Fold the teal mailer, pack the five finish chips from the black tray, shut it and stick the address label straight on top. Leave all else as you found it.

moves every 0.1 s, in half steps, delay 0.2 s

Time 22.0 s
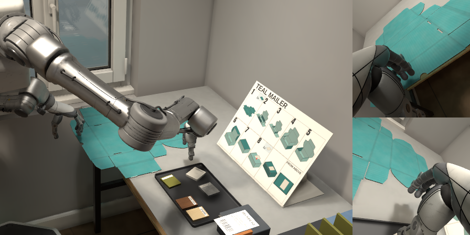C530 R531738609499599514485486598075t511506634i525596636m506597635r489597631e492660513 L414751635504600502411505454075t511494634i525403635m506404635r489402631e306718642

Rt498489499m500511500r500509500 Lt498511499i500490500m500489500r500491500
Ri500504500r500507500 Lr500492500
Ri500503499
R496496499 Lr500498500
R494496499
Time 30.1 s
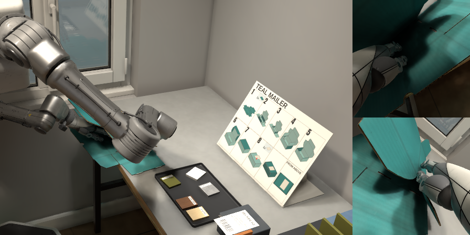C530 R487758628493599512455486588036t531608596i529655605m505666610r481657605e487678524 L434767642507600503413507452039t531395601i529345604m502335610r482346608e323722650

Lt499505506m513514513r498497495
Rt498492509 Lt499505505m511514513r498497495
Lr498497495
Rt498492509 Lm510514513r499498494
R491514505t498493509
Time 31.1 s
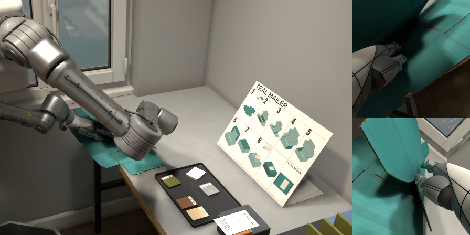C530 R490754631495599510453488587043t530601604i529655605m505666610r481657605e490675526 L434767642507600502413507452039t531395600i529345604m506334609r481344605e324722651

R537494517t500499501 Lt498506506
R533498516 Lt499505505m507515514
R528502514 Lt499505505
R526508514t500501500 Lt499505506m506515514r500501500
R524508513t501503498 Lt499504505
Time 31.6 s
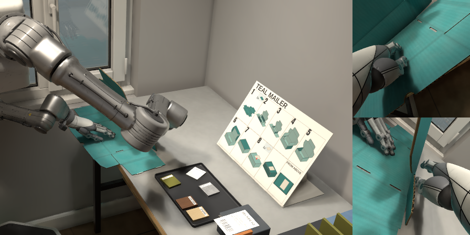C530 R498753635496600508453491588045t529600606i529655605m505666610r481657605e492674533 L434767642507600502412507452040t530396601i529345604m507334610r481343605e324722651

R522508513t501503497
R522510513 Lm505515514
R524510513t501503497
R522508511 Le517500520
Rt500502498 Lm505515514e525498549
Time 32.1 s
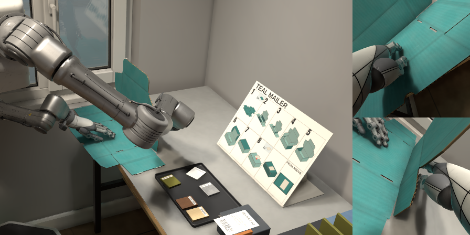C530 R505756639496600508453491588041t530604602i529655605m505666610r481656605e493676539 L434767642507600502412507452040t530396601i529345604m506334610r481344605e324722651

Lt499505506m505515514e535496576
Le540492585
R508496487t500499501 L495512497m505515514e541490577
R535486447500502500500 L493496497t499504505e531494548
R559478407498504500500t500499500 L493478495t499504505e521498521
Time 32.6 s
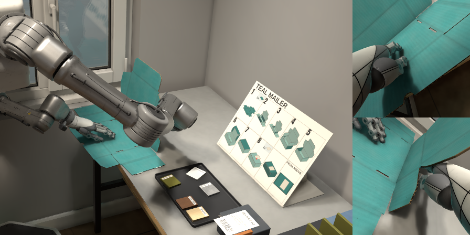C530 R507756638496600508453491588040t530605601i529655605m505666610r481657605e493675539 L434767642507600502412507452040t530396601i529345604m505335610r481344605e329720666

R571472389t500501499 L495466495t499503503m504513512
R567470389498502498500 L486464486495498509500t501497497m501510509
R555470391498504498500e499462439 L452478458497486505500t501496496m501506504
R525470395e492458430 L419494431498476502500t501496496m496489490
R463470410498504500500e482456414 L403502417500470502500m495486487e436504408
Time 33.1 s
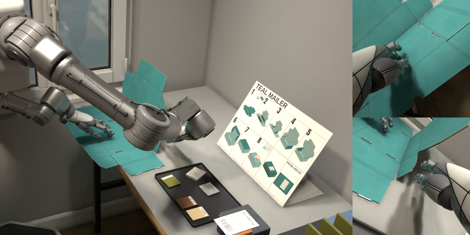C530 R524750612497600507456493589040t530605601i529655605m505666610r481657605e493666522 L430760638502600499414501449034t530398604i529345604m510350624r481344605e329721664

R407474428498504500500e470454403 L401502415500468502500e436498406
R377478445498504500500e467454410 L403502415500468500500m498494494e436490408
R376484469e470464434 L415502427500472500500e446486421
R386498520500502502500 L449500457500484502500m500499499
R401512571
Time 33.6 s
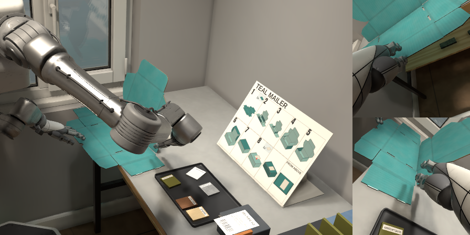C530 R503743594498600506459494591039t530605601i529655605m505666610r481656605e486654499 L406760617502600500431501428040t530396602i529345604m505334610r481344605e312719642

R415520601
R425522612
R425520614
R433518598 L496500499
R460510558
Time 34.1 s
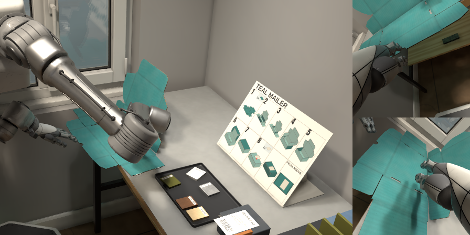C530 R479749621497600506460494591039t530605601i529655605m505666610r481656605e485671512 L404760615501600500432501426040t530396601i529345604m505334610r481344605e311719640

hold
hold
hold
hold
hold
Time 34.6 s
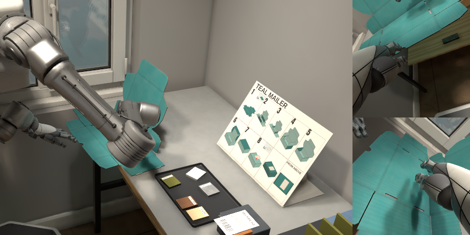C530 R476750625497600506460493591039t530605601i529655605m505666610r481656605e484677517 L404760615501600500432501426040t530396602i529345604m505334610r481344605e311719640

R498500502
L498500500
hold
hold
hold
Rt499495505i499497503m500499501
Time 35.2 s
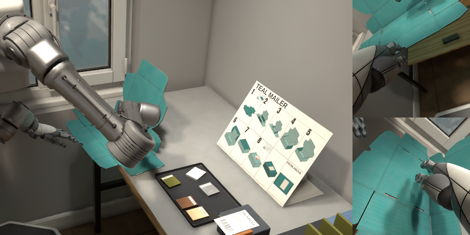C530 R476750626497600506460493591039t530605601i529655605m505666610r481656605e484678517 L404761615501600500432501426040t530396602i529345604m505334610r481344605e311719640

Rt493471524i498487514m500490510r501496504
Rt486434536i497477521m501475519r503487512
Rt481401527i497468523m502463520r506470521
Rt485412511i498469518m502459516r506472518
Rm501472508r504474513
Rt497476495m500485503r502483506
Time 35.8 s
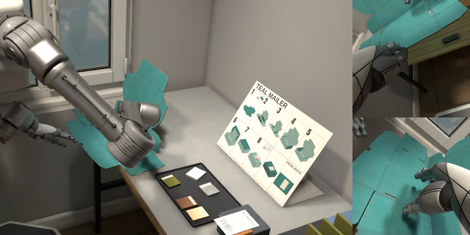C530 R476750625497600506460493591100t511504636i525618633m507622634r487627627e484678517 L404761615501600500432501426040t530396602i529345604m505334610r481344605e311719640

Rt499492498
R498498502t500499500i500498501m500498500r501494501
R496502517503500493500t501504501i500496501m500495500r500495501 L488500504500502498500
R491508538506498485500t500506502i499498501m500499500r500494500 L477498507500504498500
R487510552507498481500t500501500r500499500 L477498507500504500500
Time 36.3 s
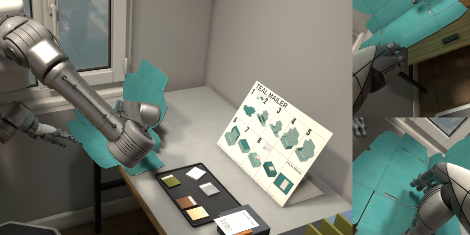C530 R477750628500600508459493591101t509493634i525610636m507610635r489611631e484679518 L402761616501600500432501427040t530396602i529345604m505334610r481344605e310719640

R484512557507498481500t500502500i500498500m500498500r500498500
R486514555509496479500t501504499i500493500m500494500r500496500
R489516550509496479500t501508500i500491500m500490500r500491500
R491524536506498485500t501508500i500491500m500489500r500495500
R495532519503500492500t501504500i500497500m500495500r500495500
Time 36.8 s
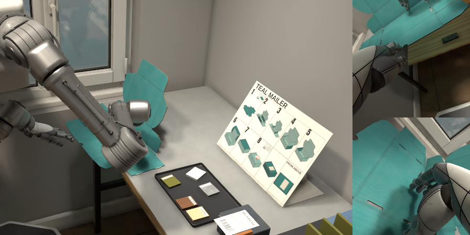C530 R475754641516598514456494589089t510499634i525603636m507605635r489605631e478690527 L401760616501600500431501428040t530396602i529345604m505334610r481344605e308718642

R496526501501504496500t500501500i500501500m499500500r500496500
R494516485500512500500t500508500i500497500m500499500
R490514475500516502500t501516501i500492501m500496500
R486514472502518502500t501522500i500488501m500493500
R487514478503514504500t501519500i500489500m500494500
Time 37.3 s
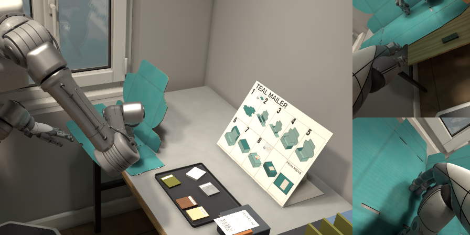C530 R474757642521597513461496592077t511505634i524599636m506599635r489598631e472696527 L400761616501600500431501428040t530396602i529345604m505334610r481344605e308718642

Rt500510500i500493500
Rt499501500i500499500m501500500
Rt499497500i500503500m500502500
Rt499494500i501505500m500503500 L500500500
R497514505501496504500t499494500 L505518495500496500500
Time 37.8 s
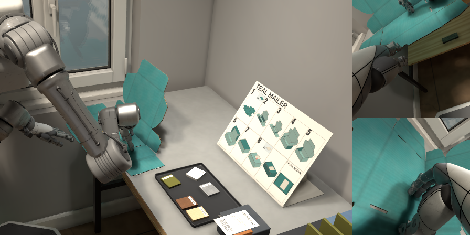C530 R473757639522597512466496594061t513514634i524589636m507594635r489598631e469698525 L400761616501600500431501428040t530396602i529345604m505334610r481344605e308718642

R500510514501486504500t499494500i501504499m500502500 L515542490500490500500
R505514520502484502500t499495500 L522558487500484500500e529506476
R507520517502488502500 L528560486498484500500
R505522509502492502500i500502500 L535540507498490498500
Rt500502500 L544512536500496498500
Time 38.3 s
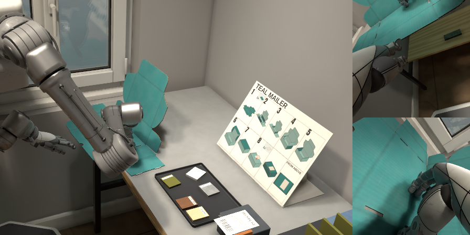C530 R473757643520597514457496590076t511503634i525593635m506597635r489598631e474695529 L405773613501600500439500421040t530396602i529345604m505334610r481344605e313719637

Ri500504500 L539478545
L523454537498500502500e514506514
L514438526i500500501e511504508
L513428522498500502500e514504502
L524428525498500502500i502499499m500498497
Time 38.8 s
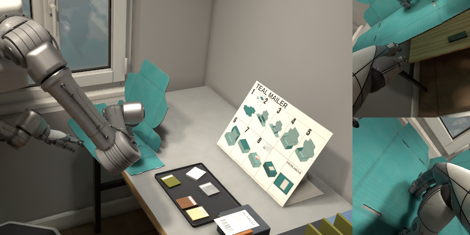C530 R474757644521597515456496590077t511503633i523594635m506597635r489598631e475695530 L412766621500600499439499420038t530396602i528346605m505338614r481344605e318721639

L536436529496500503500i502499498
L552450523496500503500i502496495m501496495
L564466509496502503500i503496495m501495495
L566484509498502502500i504495495m501496496e568504498
L562498521i505495495m502496495e558504512
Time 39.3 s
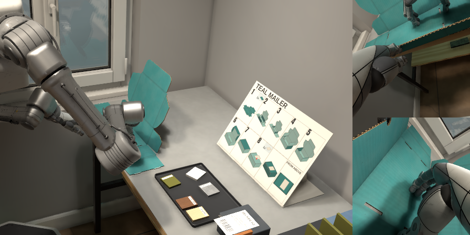C530 R474757644521597515456496590077t511503633i523596635m506597635r489598631e475695530 L424752626497600494440493420038t530396602i527348607m503336612r481344605e329722637

L546516524i504496495e537502517
L529532518i504496495m504496495e517502518
L511544508i500499499m505497497
L500550502i498502502m505499499
L496538501i498502502m504501501
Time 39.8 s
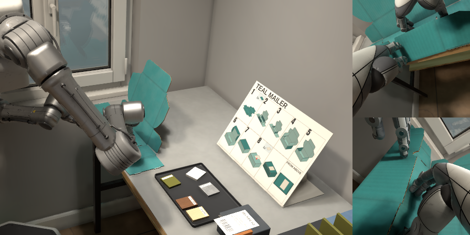C530 R474757644521597514456496590077t511504633i523597635m506597635r489598631e475695530 L432759630498600495440495420045t530396602i531342601m505328602r481344605e337723639

L496522501i499501501m503503504
Li499501501m502506508
Li499502503m502508511
Lm502509513
Li499503503m502511515
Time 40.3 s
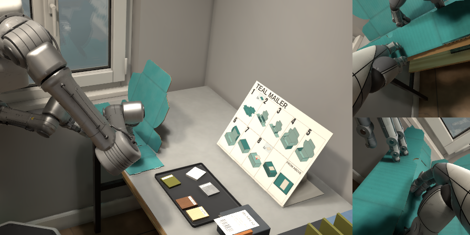C530 R474757644521597515456496590077t511504633i523597635m506597635r489598631e475694530 L432761630500600498440498420045t530396602i530344603m505325597r481344605e335723640

Li499501501m502512516
Li499501501m501513517
Li499501502m501514518
Li499501501m501515519
Li501500500m501516519
Lm501516519
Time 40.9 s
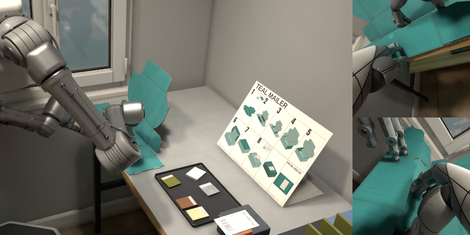C530 R474757644521597515456496590077t511504633i523597635m506597635r489598631e475694530 L432761630501600498440499420043t530396602i528346606m505327601r481344605e335723640

L500494502i501499499m502518520
L501474504
L496462499m502519518
L489458492m502513511e505498491
L478466485m502505505e495498493
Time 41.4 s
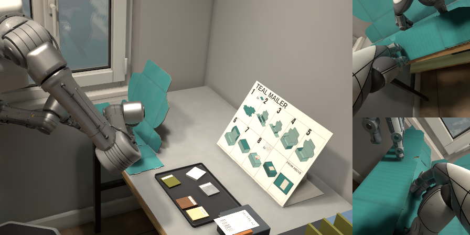C530 R474757644521597514456496590077t511504633i523597635m506597635r489598631e475695530 L431755630499600496440496420033t530396602i529345605m505347622r481344605e336723639

L469478482i500499498m500491492
L463490479m499486487
L464496477i501499498m499487487
L466500477
L467504479
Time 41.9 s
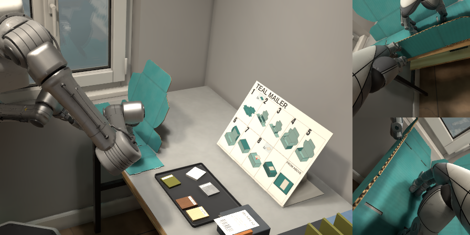C530 R474757644521597515456496590077t511504633i524597635m506597635r489598631e475694530 L423751625498600494440494420039t530396602i529345604m505336612r481344605e331722636

L476504485i500500501
L489502493
hold
hold
hold
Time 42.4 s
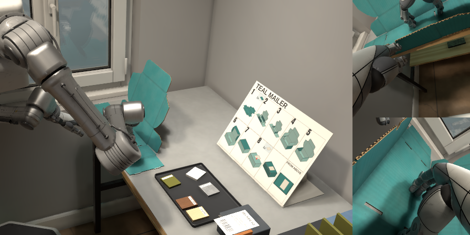C530 R474757644521597515456496590077t511504633i524597635m506597635r489598631e475694530 L419752622497600494440494421040t530396602i529345605m505335610r481344605e327722635

hold
hold
hold
L502500502
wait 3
L499458506500502500500e513502504
L503422518500506500500
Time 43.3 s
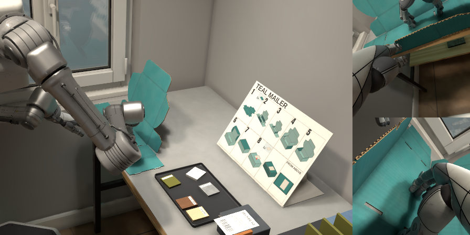C530 R474757644521597515456496590077t511504633i524597635m506597635r489598631e475694530 L419752622497600494440494421040t530396602i529345605m505335610r481344605e327722635

L517430546502516498500
L533458576504524497500
L542474593504530497500e527504589
L542478595502530498500e524500598
L542482597503530495500e520494600
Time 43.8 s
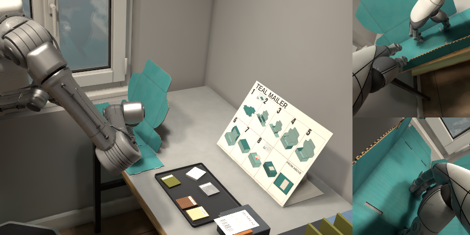C530 R474757644521597515456496590077t511504633i524597635m506597635r489598631e475694530 L425738636498600496428496431040t530396602i529345605m505335610r481344605e334723646

L542482597503528495500e516490599
L542482597503528495500e516484599
L541482589503526495500e513480591
L526486557501516496500
hold
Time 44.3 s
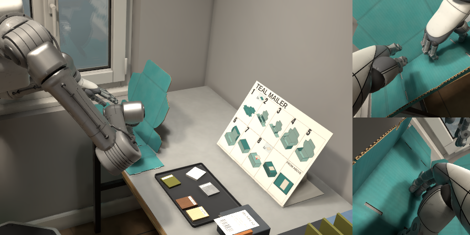C530 R474757644521597514456496590077t511503633i524596635m506597635r489598631e475694530 L438733663500600499411500454040t530396602i529345605m505335610r481344605e339719672

hold
hold
hold
hold
L500502500
hold
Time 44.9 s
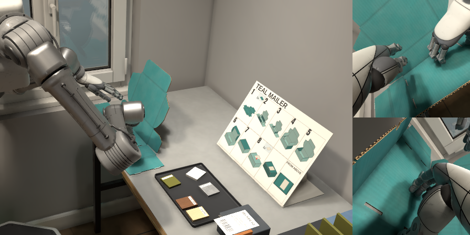C530 R474757644521597515456496590077t511503633i524597635m506597635r489598631e475694530 L438733663501600499411500455040t530396602i529345605m505335610r481344605e339719674

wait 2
Lt499502502i499502502
Lt495522519i498511511m500507507r501502503
Lt487558534i498521519m501521517r503512512
Lt482594531i497536525m501538522r505524519
Lt484593514i498528518m501536516r506530520
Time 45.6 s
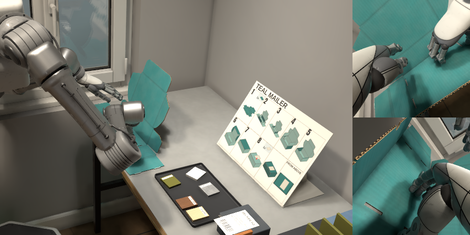C530 R474757644521597515456496590077t511503633i524597635m506597635r489598631e475694530 L438733663501600499411500455045t528406612i528351612m505338614r481345606e339719674

Lm501527509r505530515
L500500500t496530495i499509504m500516503r503521508
Lm500510501r501511503
hold
R503504495501504506500
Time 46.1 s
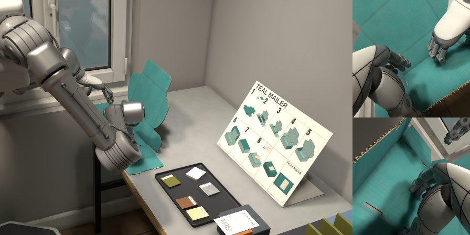C530 R474757644521597515456496590077t511503633i524597635m506597635r489598631e475694530 L438733663501600499411500455104t509509633i525386634m506385635r489386631e339719674

R513476494501514508500
R527456474500530514500t500501500i501498500m500499500r500498500
R539452436495546525500t500501500
R546462409493556533500t500502500r500497500
R550468398491558536500t500507501i500496501m500498500
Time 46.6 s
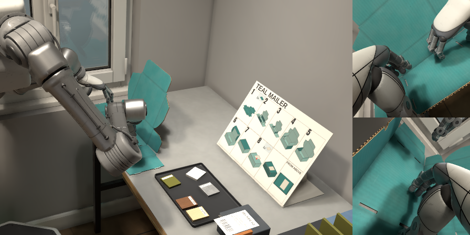C530 R479750638513599509476494597074t511506634i525596635m506596635r489597631e474693523 L438733663501600499411500455104t509510633i525387635m506387635r489387631e339719674

R552476412488560530500t500502500i500497500
R553488436484564518500i500499500m500499500r500497500
R553500462481566507500t500507500i499495500m500498500r500493500
R552508484477566497500t500501500i500498500r500499500
R552512497474566490500t501504500i500495500m500495500r500498500
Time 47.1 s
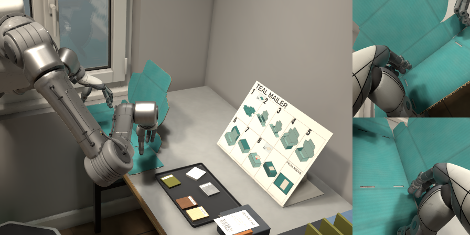C530 R491746618493600499526503597069t512509634i525593635m506595635r489594631e468691510 L438733663501600499411500455104t509510633i525387635m506387635r489387631e339719674

R549514503474564488500t501503500i500495500m500495500r500496500
R543520502476558487500i500495500m500495500
R535528501480546489500t501504500i500495500m500495500r500495500
R516534498487530492500t501504500m500495500r500496500
R497532496t500503500m500499500
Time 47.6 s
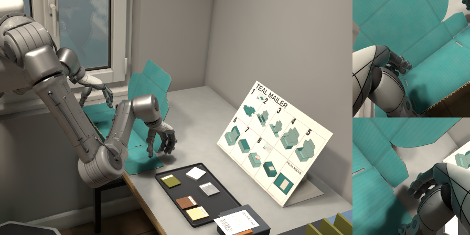C530 R504750616494598482573517566056t513515634i525585635m506588635r489587631e463703525 L438733663501600499411500455104t509510633i525387635m506387635r489387631e339719674

R480524491t501510499i499494499m500497499r500498500
R471510484t500501500i500499500m500498500
R465502479t500505500i500497500m500497500 L498518502496508503500t500497501i500501500m500501500r500502500
R460502477498500500500t499496501i501503501m500499501 L501554508489518506500t500493502i500503501m500502500
R472492486502506502500t499495500i500505500m500502500r500502500 L502580512483526510500t500497500i500501500
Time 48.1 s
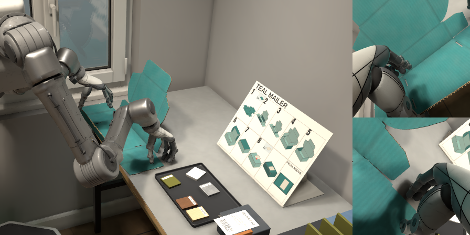C530 R501756613495598479579517558045t514521634i525581635m506583635r489584631e458705524 L438734663500600498410499456104t509510633i525388635m506387635r489387631e339719675

R492472499511518505500i500506501 L502586514483530510500t500498500i500504500m500504500r500503500
R507464507521522507500i500503500r500501500 L502578514485524508500t500497501i500504501m500502501r500504500
R507472505530518510500t499496500i500503500m500504500r500504500 L501564508488516504500t500500499i500501500m500502500r500502500
R502482500538512511500i500501500m500503500r500503500 L500548502494508501500t500498500i500502500m500501500r500501500e496494513
R500486498540510510500t499494500i500505500m500506500r500506500 L500540500t500491501i500505501m500503500r500505500
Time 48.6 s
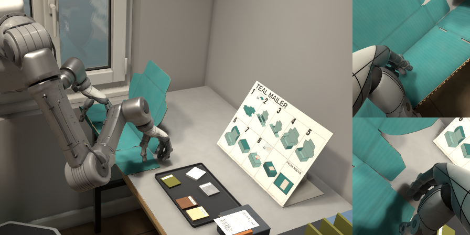C530 R499751613488599494586513550054t513516634i525587636m506586635r489586631e452707520 L439754665490599486403487477096t510504634i525392636m506391636r489392631e335716683

R500490498542510508500t500498500i500501500m500502500r500502500 L496534501t500501500i500500499m500500501r500501500
R502494500542510508500t499496500i500504500m500504500r500504500 L494530499i500499499
R502496500531508508500t499494500i500506500m500506500r500506500 Lt499506499i500497499m500498503
R502498502517504504500t499491500i500510500m500509500r500509500
R500498502t499491500i500509500m500509500r500509500 L492526499t500502499
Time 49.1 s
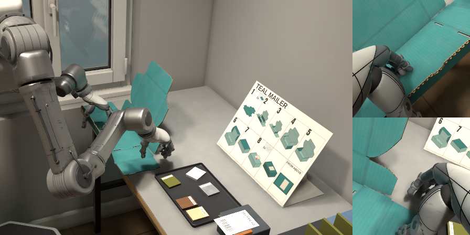C530 R499748614481594527589504546064t512511634i525591636m506591635r489592631e442708512 L440757666494599488403492478094t510504634i525394635m507395633r489393631e333715683

Lm500496504
hold
Lt500499500m499495504
Re513494494 Lm499493504
R498500502e535476479 Lm499492504
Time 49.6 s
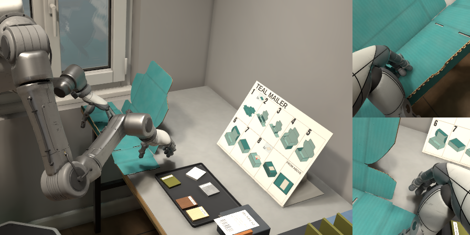C530 R499748614481593531589503545084t510501634i525601636m507601635r489602631e441708511 L440757666495599488403493478096t509507633i525392635m507396633r489393631e333716682

Re554460470 Lt500499500m499491504
Re560450469 Lm499490504
R500498502500500502500e561448473
R502500500e548460481 Lm499489503
Re525480490
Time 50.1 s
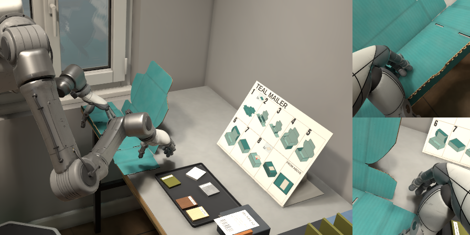C530 R498748614481593531589503545084t510501634i525601636m507601635r489602631e453698505 L440757666496599488403493478095t509505633i525392635m507396635r489393631e332716682

R500500502 Lt500500501m499488502
Lm499487501
hold
Lm499486501
R501502518500494500500 Lt500498500
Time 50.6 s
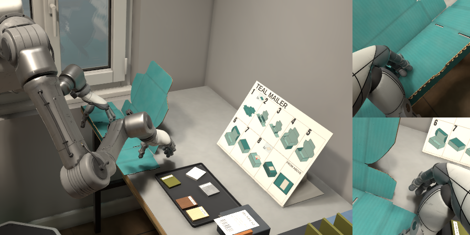C530 R499748614481593531589504545084t510501634i525601636m507601635r489602631e456696504 L440757666496599488403494478096t509506634i525392635m506396636r489393631e332716682

R501508546498482498500 Lm499486501
R497510567496468499500 Lm500485500
R490504572496458499500
R470500547498466498500 Lt500501500m500484500
R442498504500486500500
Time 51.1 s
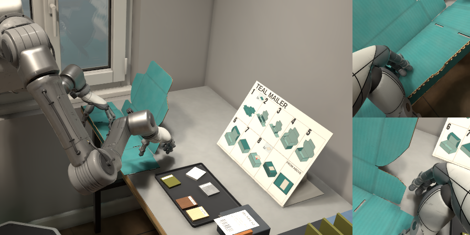C530 R498749624477594526581504559084t510501634i525601636m506601635r489602631e466694512 L440757666496599488403494478094t510504634i525392635m507395636r489393631e332716682

R424500477502502500500 Lm499483500
R418500475502506500500i500499500e441524468 Lm499482500
R423502497500506502500i500498500
R433502528 Lm499483500
R450502515505500495500i501496500
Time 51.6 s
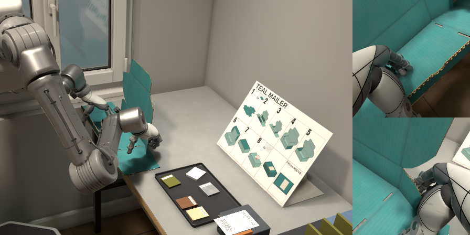C530 R479749624476594525576503564086t510501634i524604635m506601635r489602631e457698508 L440757665496599488403493478096t509505634i525392635m506394635r489393631e332716682

R469502466516498486500i501496500
R480504428523506480500
R483504422527518478500
R479506440525532478500
R477506467521544481500i500501500 Lm499483500
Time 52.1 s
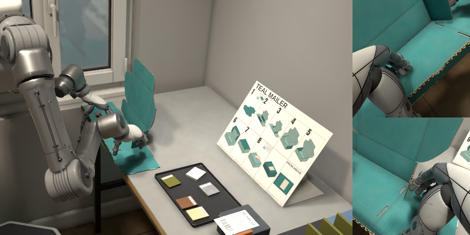C530 R471749616489591539579484559083t510501634i525599635m506601635r489602631e433703497 L440757665496599488403493478096t509505634i525392635m506394635r489393631e332716682

R475506495518552485500
R475508520512556488500e282538626
R497508535505556491500i500501500e357530634
R540506541495552495500e456534619
R563506546487536508500e553540585
